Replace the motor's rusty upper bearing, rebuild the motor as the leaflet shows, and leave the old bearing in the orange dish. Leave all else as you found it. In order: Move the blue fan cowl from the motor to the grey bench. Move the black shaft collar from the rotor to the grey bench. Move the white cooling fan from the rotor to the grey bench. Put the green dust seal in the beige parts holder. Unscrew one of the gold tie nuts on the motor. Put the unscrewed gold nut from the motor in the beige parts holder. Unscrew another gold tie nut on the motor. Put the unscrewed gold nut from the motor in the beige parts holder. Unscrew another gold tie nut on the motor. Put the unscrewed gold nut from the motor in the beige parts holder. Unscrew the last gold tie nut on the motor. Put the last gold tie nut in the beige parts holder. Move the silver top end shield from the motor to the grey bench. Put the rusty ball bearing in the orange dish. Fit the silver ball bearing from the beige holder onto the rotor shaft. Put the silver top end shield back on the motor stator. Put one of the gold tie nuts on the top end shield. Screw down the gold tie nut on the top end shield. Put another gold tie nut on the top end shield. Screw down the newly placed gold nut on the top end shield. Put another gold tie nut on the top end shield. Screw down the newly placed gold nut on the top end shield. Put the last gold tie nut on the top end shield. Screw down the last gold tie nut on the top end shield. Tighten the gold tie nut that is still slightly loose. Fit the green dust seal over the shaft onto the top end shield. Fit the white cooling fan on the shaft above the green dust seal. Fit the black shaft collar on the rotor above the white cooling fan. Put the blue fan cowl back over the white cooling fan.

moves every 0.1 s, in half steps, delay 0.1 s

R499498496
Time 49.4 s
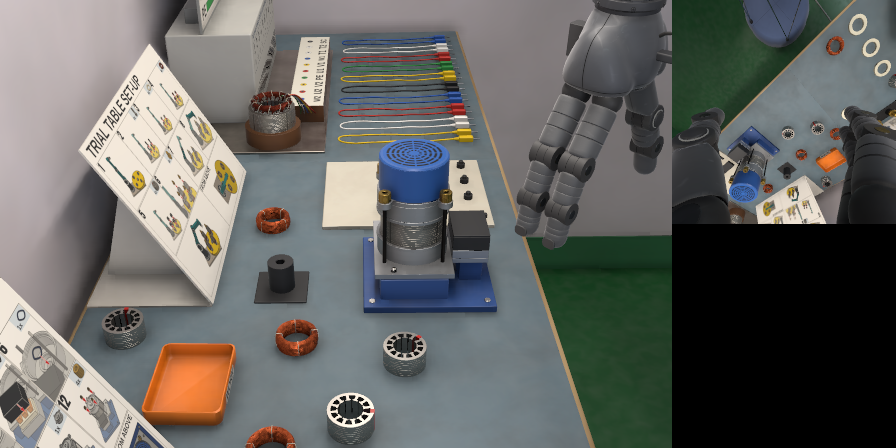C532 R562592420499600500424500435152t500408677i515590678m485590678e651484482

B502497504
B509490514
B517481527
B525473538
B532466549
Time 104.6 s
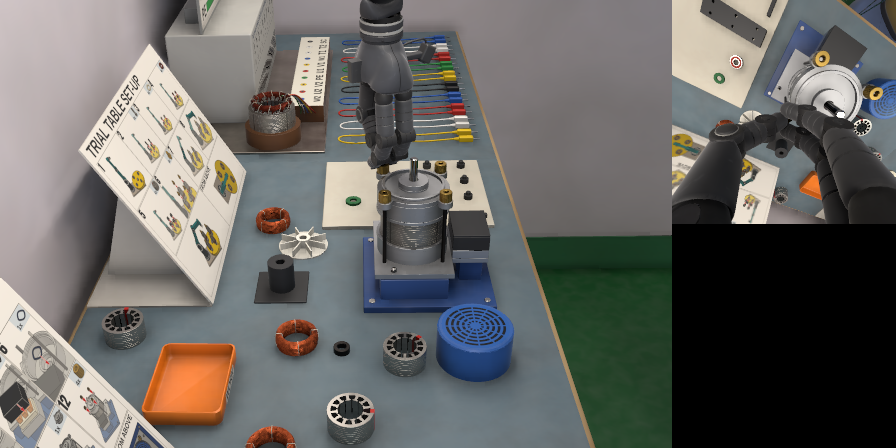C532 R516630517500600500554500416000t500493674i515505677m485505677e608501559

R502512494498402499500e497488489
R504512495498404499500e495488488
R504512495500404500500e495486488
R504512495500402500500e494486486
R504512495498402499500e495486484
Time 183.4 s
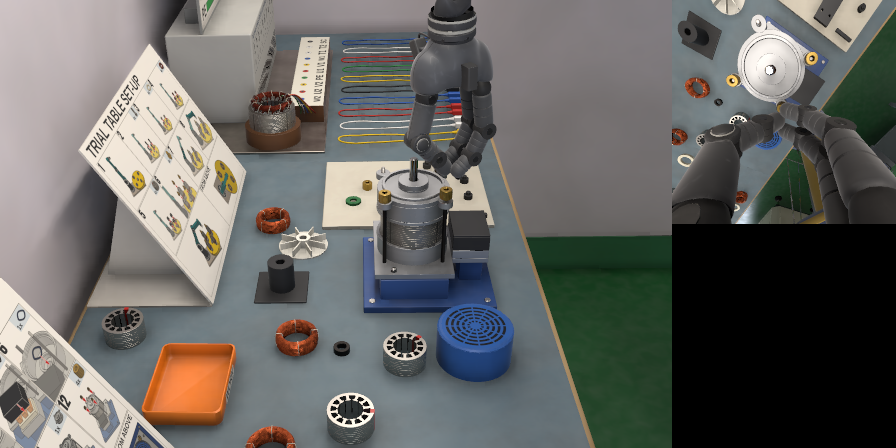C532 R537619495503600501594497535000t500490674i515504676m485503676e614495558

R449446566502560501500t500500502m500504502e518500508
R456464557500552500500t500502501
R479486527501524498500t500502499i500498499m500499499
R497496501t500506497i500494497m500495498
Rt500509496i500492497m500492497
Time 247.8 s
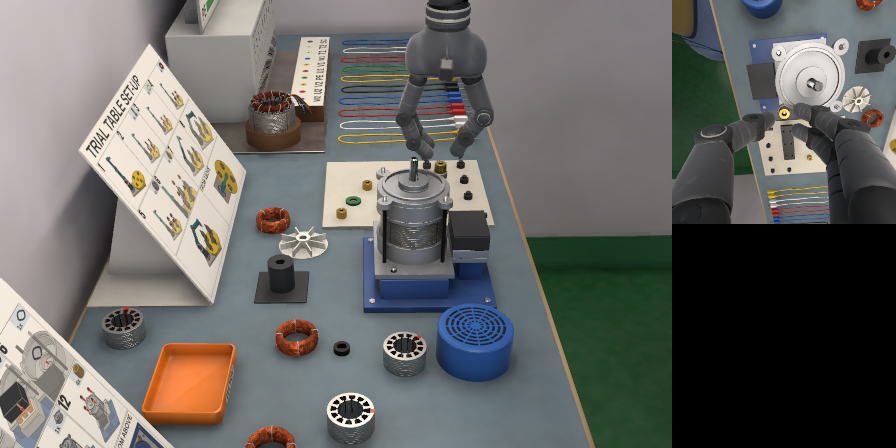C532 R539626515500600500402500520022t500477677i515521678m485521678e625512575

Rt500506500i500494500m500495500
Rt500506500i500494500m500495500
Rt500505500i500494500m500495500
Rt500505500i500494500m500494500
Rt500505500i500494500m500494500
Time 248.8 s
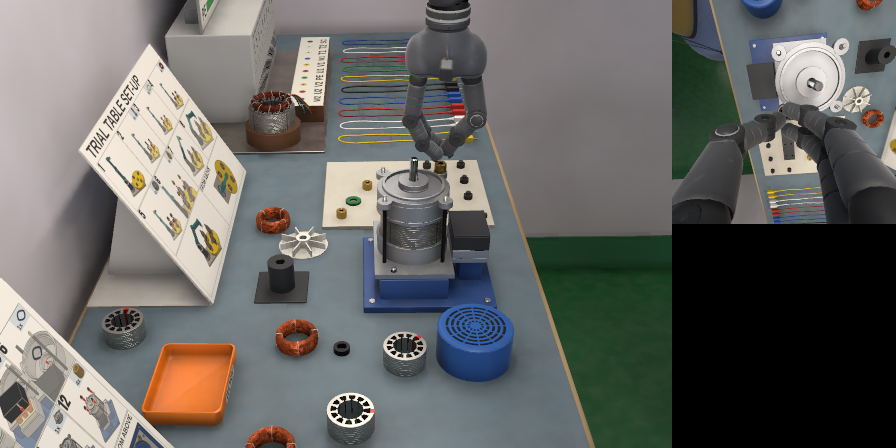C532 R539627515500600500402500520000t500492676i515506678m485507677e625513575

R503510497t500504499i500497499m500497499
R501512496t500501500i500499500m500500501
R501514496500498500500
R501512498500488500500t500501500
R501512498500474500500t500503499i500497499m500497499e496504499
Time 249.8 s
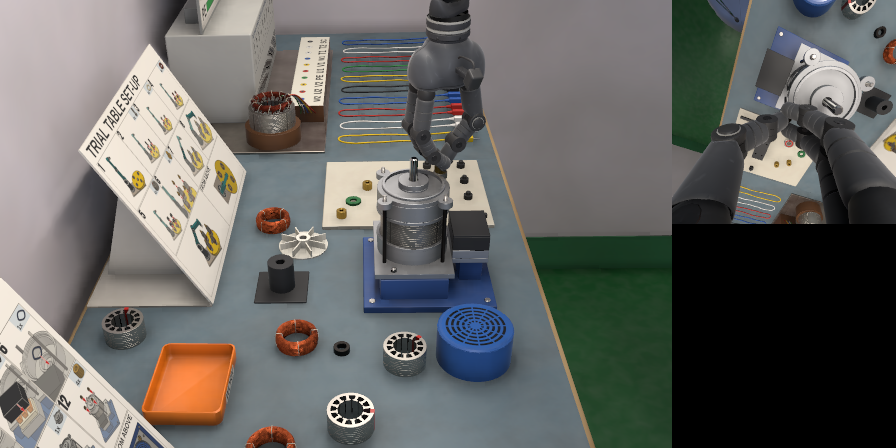C532 R539630516500600500411500455000t500494675i515506678m485507678e624512574

R498512499499406502500e499498497
R497512497499406502500m500495498e500498500
R499512497498406499500
R499512497498404499500t500505498i500495498e501498498
R499512496499406502500e501494496
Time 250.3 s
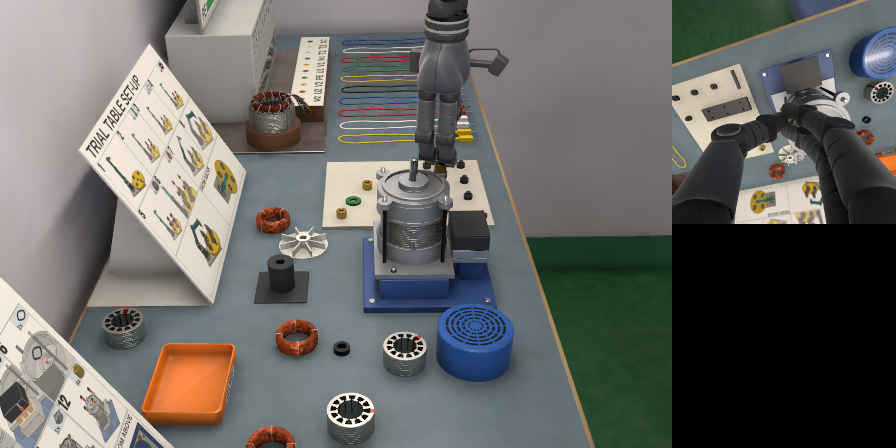C532 R539630516501600500479500402000t500494675i515506678m485506677e624508572

R500510494499406502500e499496496
R500510494498406499500e499498497
R500510494498406499500e497498497
R500510494498404499500e497498497
R502510494500406500500e499496497
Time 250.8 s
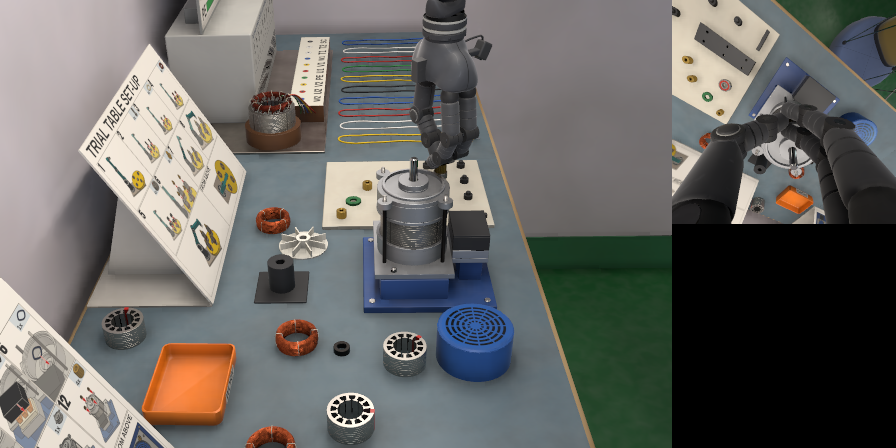C532 R538630516500600500564500423000t500495674i515506678m485506677e623504570

R504510495500408500500e499496497
R504510493498406499500e499496497
R504510495498404499500e497496495
R504510495498404499500e496496494
R506510496500406500500e496496494
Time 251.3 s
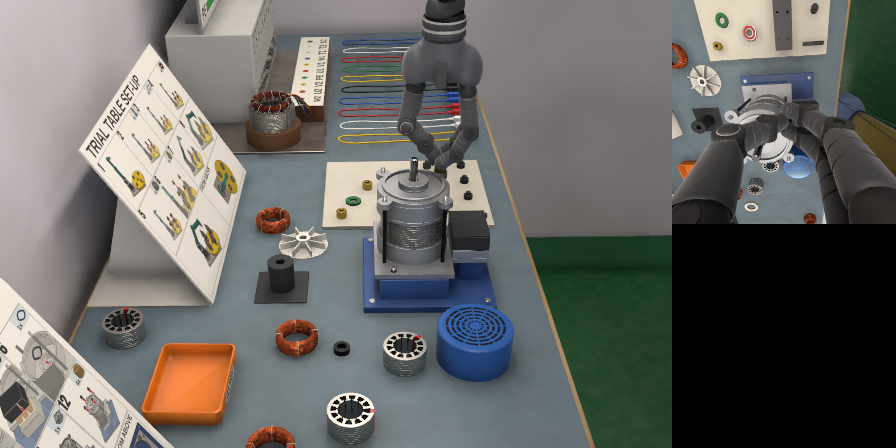C532 R537630516499600500600501501000t500495674i515506678m485506677e624500567

R506510496500406500500e496494494
R506510496501406498500e496494494
R505510497501406498500e496494494
R507510498501406498500e496494492
R506510500500406500500e496492492
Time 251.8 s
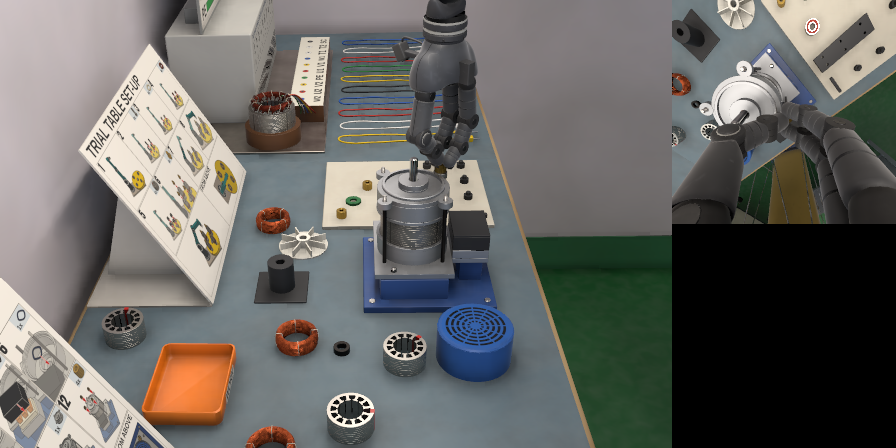C532 R538630515499600500561500579000t500495674i515506678m485506677e624496564

R504510499500408500500e496492492
R504510499500408500500e494494492
R504510501501404498500e494494492
R504510501500404500500e495492490
R504510501500406500500e495490490
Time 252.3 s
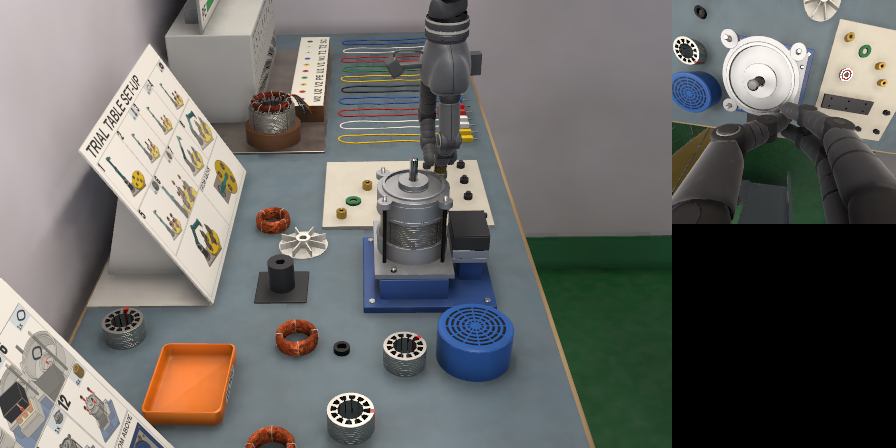C532 R539630515500600499476500597000t500495674i515505678m485506677e624492561

R504510501500420500500e494494492
R502510501502454501500
R500510500502484501500
hold
hold
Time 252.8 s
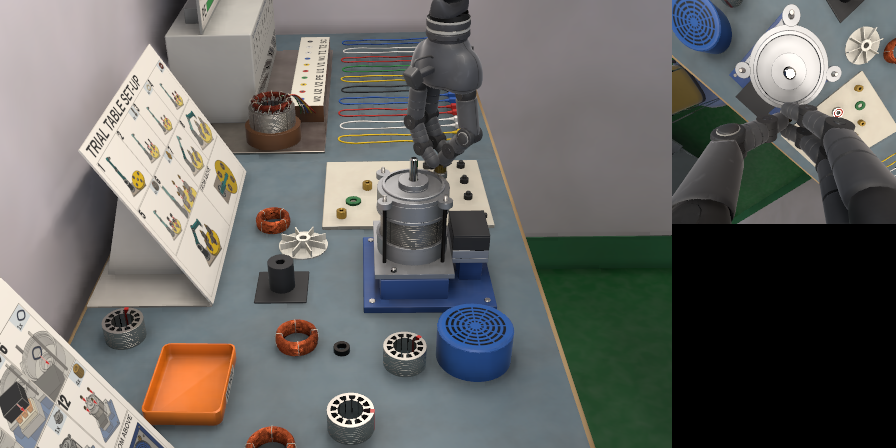C532 R539630515500600500434500575000t500495674i515505678m485506677e624490559

R500498500500506500500e502522520
R500488500500518500500e509542537
R501488498502548501500e506576559
R501490496502576501500i500495498e500584559
R501494496502590501500t500503499i500496499m500497499
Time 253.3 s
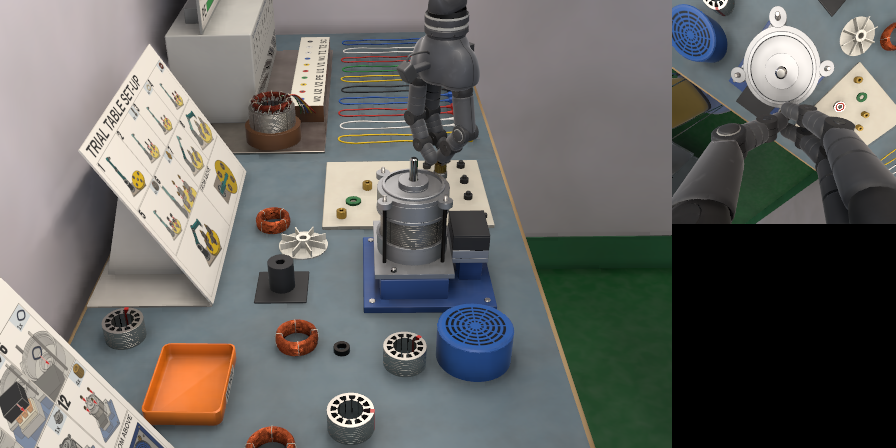C532 R539629515500600499456500590000t500494675i515505678m485506677e625503569

R499496496502592501500
R498498493501592498500e495518509
R499498496501592498500t500503499i500498498m500498499
R501498498502592501500t500502499e499516510
R500498500502592501500i500498499
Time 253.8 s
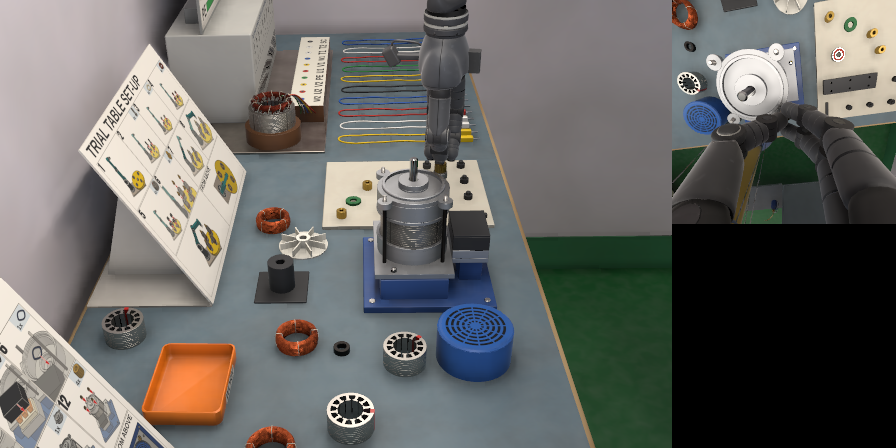C532 R538628515500600500542500591000t500494675i515505678m485506678e624508572

R501498498500592500500t500501500i500499500m500499500e499516508
R501498498500592500500
R499498497500592500500t500500501
R501498498500590500500m500499499e499514508
R501498498502588501500i500499499e501496498
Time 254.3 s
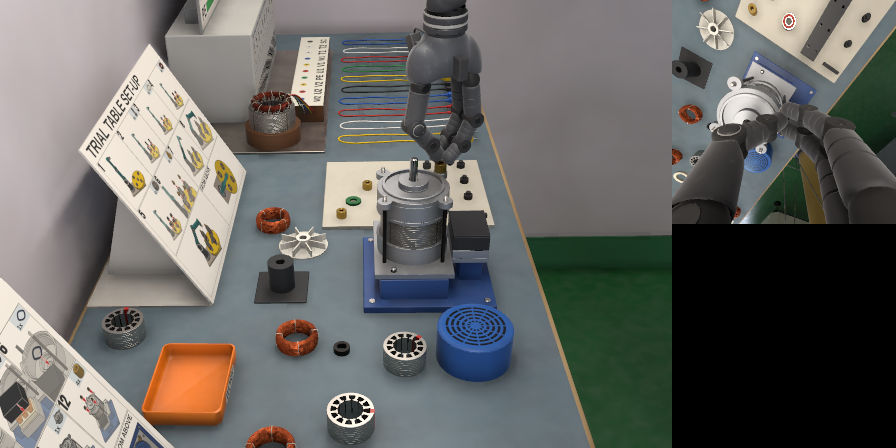C532 R538629515500600499597500525000t500493676i515506678m485506678e624511574

R501496498502590501500t500499500e501496498
R501498498500592500500m500499500
R503498499500592500500t500500499i500499500e501516509
R502498501501592498500t500501500i500499500
R503496499501590498500t500501500e501514509
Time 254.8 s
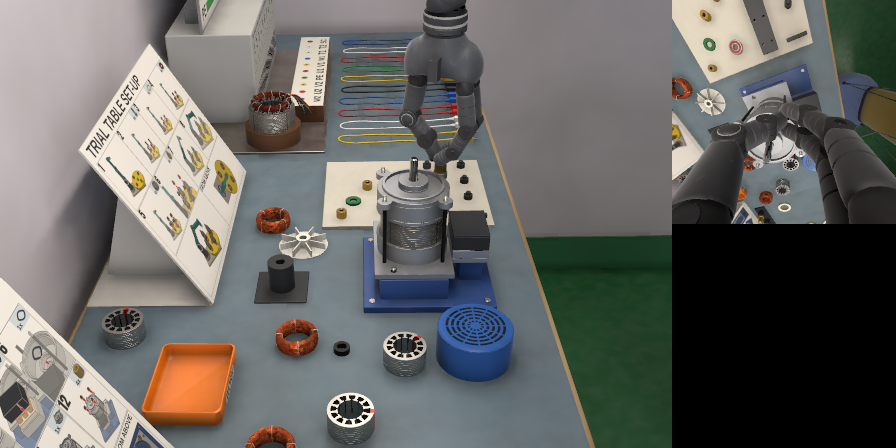C532 R538629516500600500581500441000t500493676i515506678m485507678e624512574

R503498497502590501500
R503498497502592501500t500499500e501514509
R503498497500594500500
R501498498500592500500t500499500e500514506
R503498499500592500500t500501500
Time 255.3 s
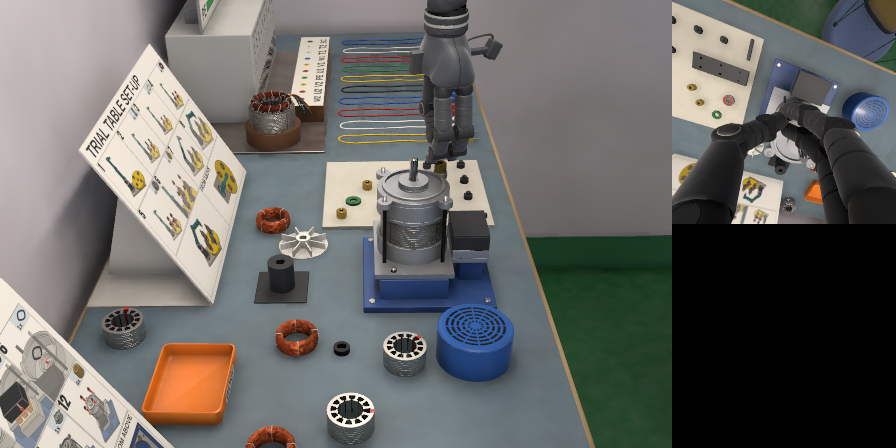C532 R539628516500600500506500400000t500493676i515506678m485506678e624515576

R503496497500592500500
R504498495500590500500e500514506
R501498496501592498500
R501498496501592498500e498512506
R502498494500592500500t500499500
